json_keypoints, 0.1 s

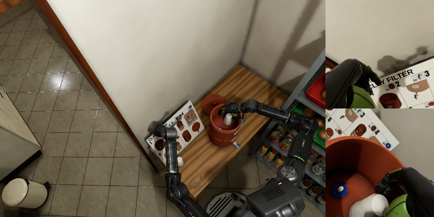R 497 -370 279, 0 0 -100, 94 34 0, 47, tips 12 14 124, 23 77 126, 6 76 125, -10 41 57, -22 41 51. L 679 24 369, -3 -14 -99, -98 -19 5, 30, tips 15 -16 124, 15 -77 125, 7 -44 74, -10 -40 66, -21 -39 59. Base. Camera 194 260 1645, 42 -23 -88, -67 -74 -13
{"right": {"points": [496.2, -370.1, 399.0, 465.0, -381.4, 278.9, 528.3, -358.7, 279.2], "thumb": [12.1, 14.2, 124.3], "index": [23.5, 76.7, 125.5], "middle": [5.7, 76.2, 125.3], "ring": [-9.8, 40.6, 56.9], "little": [-21.5, 40.6, 51.5]}, "left": {"points": [682.8, 41.0, 488.1, 655.1, 19.4, 370.7, 703.8, 28.7, 368.0], "thumb": [14.9, -16.0, 124.2], "index": [15.0, -77.5, 125.2], "middle": [6.6, -43.8, 73.9], "ring": [-9.6, -39.9, 65.6], "little": [-21.0, -38.7, 59.4]}, "base": [0.0, 0.0, 0.000]}

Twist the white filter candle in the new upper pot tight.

{"right": {"points": [496.3, -370.8, 398.8, 466.1, -394.1, 278.7, 527.1, -346.9, 279.0], "thumb": [15.1, 10.2, 124.3], "index": [23.6, 82.0, 125.5], "middle": [5.7, 82.7, 125.2], "ring": [-9.8, 40.6, 60.8], "little": [-21.5, 39.6, 56.4]}, "left": {"points": [682.8, 40.9, 488.2, 655.1, 19.4, 370.8, 703.6, 28.6, 368.1], "thumb": [15.0, -15.9, 124.2], "index": [15.1, -77.6, 125.2], "middle": [6.6, -43.8, 74.0], "ring": [-9.7, -40.6, 64.9], "little": [-21.6, -38.7, 59.4]}}
